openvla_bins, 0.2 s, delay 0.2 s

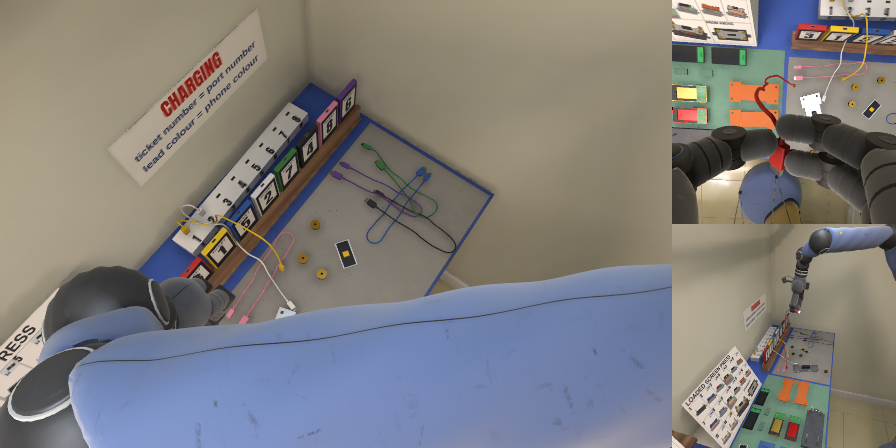R -192 139 561, -12 27 95, 59 -75 29, 2, tips 0 -17 161, 15 3 160, -15 12 159. Base. Camera 1880, 1 -35 -94

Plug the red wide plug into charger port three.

102 113 132 128 127 129 0 128 128 128 128 128 128 128 128 128 128 128 128
